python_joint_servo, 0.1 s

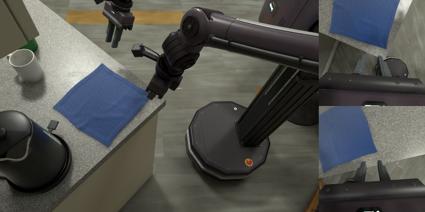R joints 112 20 -123 77 -43 17 120, 655 -44 1010, 32 31 -90, 59 -80 -7, 28. L joints -41 138 40 113 -49 17 131, 517 191 1041, 25 -15 -96, -44 -90 3, 28. Torso joints 741. Camera 547 584 1613, -7 -51 -86, -100 5 5
right.servo_j([1.950, 0.346, -2.139, 1.346, -0.747, 0.304, 2.101])
right.gripper.move(0.028)
left.servo_j([-0.717, 2.409, 0.702, 1.971, -0.860, 0.295, 2.291])
left.gripper.move(0.028)
torso.move(0.741)

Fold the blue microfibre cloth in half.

right.servo_j([1.894, 0.351, -2.144, 1.317, -0.624, 0.281, 1.981])
left.servo_j([-0.807, 2.438, 0.712, 1.990, -0.749, 0.186, 2.260])
